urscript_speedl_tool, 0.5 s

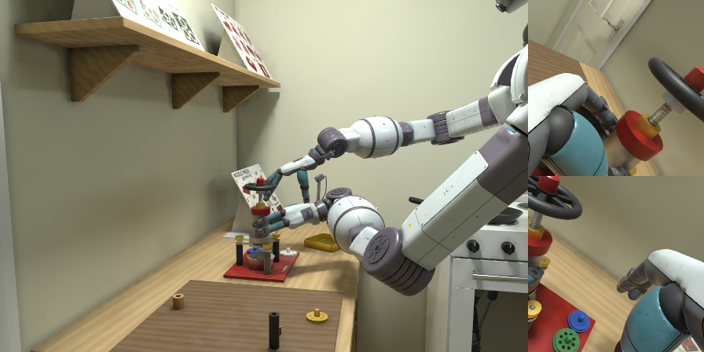R 78 261 1480, -17 98 3, -97 -17 15, 119, tips 21 -14 152, 30 130 154, 6 130 154. L -5 306 1315, -85 35 38, 41 0 91, 42, tips 20 -25 153, 29 -87 155, 5 -88 154. Base. Camera 457, 0 12 99, 100 1 0

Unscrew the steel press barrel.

speedl(in_tool([0.000, 0.000, 0.000, 0.00, 0.00, 0.00]), a=5) # right
rq_move(0) # right
set_thumb([0.000, 0.000, 0.000]) # right
set_index([0.000, 0.000, 0.000]) # right
set_middle([0.000, 0.000, 0.000]) # right
speedl(in_tool([-0.012, -0.002, 0.004, 0.00, 0.00, 0.00]), a=5) # left
rq_move(194) # left
set_thumb([-0.011, 0.059, 0.017]) # left
set_index([0.000, -0.040, 0.014]) # left
set_middle([0.000, -0.021, 0.008]) # left
set_base([0.000, 0.000, 0.000])
